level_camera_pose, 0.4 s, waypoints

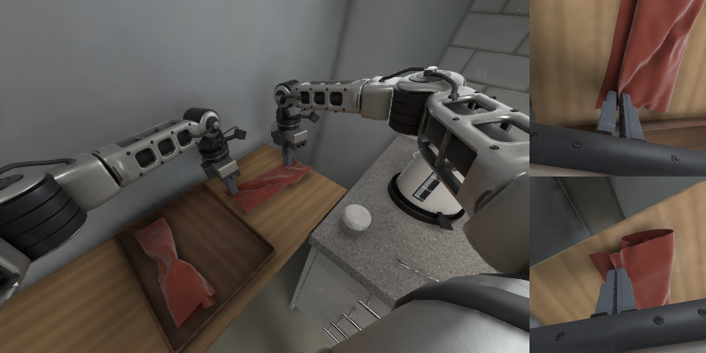R 74 415 485, 6 99 -13, 56 -14 -82, 2. L -92 420 372, 20 98 -3, 56 -14 -82, 6. Base. Head -22 45. Camera 444, 0 71 71, 100 0 0
R519604371506599487556486418002 L477605343520598497556486418006 B500500500 E500500

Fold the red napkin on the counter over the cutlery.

R518604371505599488556487418000 L477605343519598498556487418006
